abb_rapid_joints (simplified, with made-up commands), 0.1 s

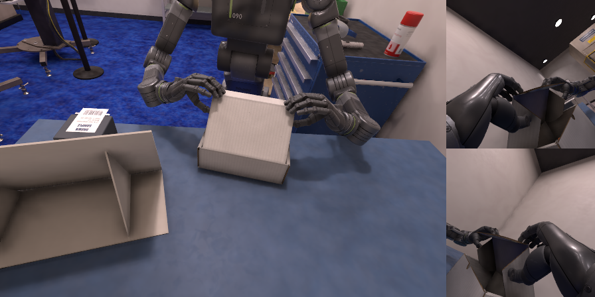R joints 25 23 -27 88 138 -51 -96, 474 -13 154, 25 92 -31, 6 30 95, 58, tips 15 9 124, 21 82 125, 4 83 125, -12 84 121, -27 85 109. L joints 18 33 -5 82 140 -71 -91, 470 196 154, 31 -90 -31, -8 31 -95, 46, tips 15 -21 124, 21 -83 126, 4 -80 125, -13 -79 122, -28 -81 109. Torso joints 300. Base. Camera 1017 109 503, -72 -11 -69, -23 97 8
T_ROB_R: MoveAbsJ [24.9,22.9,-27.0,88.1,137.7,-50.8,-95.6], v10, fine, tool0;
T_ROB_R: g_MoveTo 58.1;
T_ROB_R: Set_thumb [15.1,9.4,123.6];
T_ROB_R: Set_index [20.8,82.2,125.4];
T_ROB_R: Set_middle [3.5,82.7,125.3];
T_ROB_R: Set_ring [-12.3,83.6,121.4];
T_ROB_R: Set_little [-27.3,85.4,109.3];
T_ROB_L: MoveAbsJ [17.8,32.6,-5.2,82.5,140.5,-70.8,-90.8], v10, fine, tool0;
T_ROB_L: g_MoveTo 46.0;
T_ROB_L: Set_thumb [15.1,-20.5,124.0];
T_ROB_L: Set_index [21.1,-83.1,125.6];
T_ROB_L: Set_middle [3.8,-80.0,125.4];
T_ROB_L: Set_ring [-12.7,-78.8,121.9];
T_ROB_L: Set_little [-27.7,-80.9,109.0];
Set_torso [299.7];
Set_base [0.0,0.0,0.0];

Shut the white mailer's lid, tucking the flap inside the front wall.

T_ROB_R: MoveAbsJ [25.1,22.9,-27.1,87.8,137.6,-50.8,-95.4], v20, fine, tool0;
T_ROB_R: g_MoveTo 55.4;
T_ROB_R: Set_thumb [16.1,10.4,123.5];
T_ROB_R: Set_index [20.9,80.4,125.4];
T_ROB_R: Set_middle [3.6,82.0,125.3];
T_ROB_R: Set_ring [-12.3,83.5,121.4];
T_ROB_R: Set_little [-27.4,86.1,109.3];
T_ROB_L: MoveAbsJ [18.1,32.6,-5.4,82.2,140.3,-70.8,-90.7], v20, fine, tool0;
T_ROB_L: g_MoveTo 42.1;
T_ROB_L: Set_thumb [15.1,-20.0,124.1];
T_ROB_L: Set_index [21.1,-78.5,125.6];
T_ROB_L: Set_middle [3.9,-77.1,125.4];
T_ROB_L: Set_ring [-12.7,-75.5,121.9];
T_ROB_L: Set_little [-27.8,-77.7,109.0];
